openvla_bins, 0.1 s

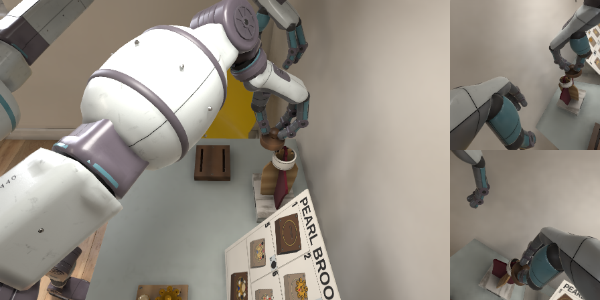R 108 -50 630, -3 68 73, 100 0 3, 12, tips 22 40 153, 30 71 154, 6 74 154. L 126 -245 759, -2 68 73, -88 -36 31, 62, tips 21 -16 153, 30 -99 155, 6 -100 155. Camera 710, 2 -68 -73

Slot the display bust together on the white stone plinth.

134 129 130 128 128 128 0 128 128 128 128 128 128 128 128 128 128 128 128 128 128 128 135 128 128 128 128 128 128 128 128 128
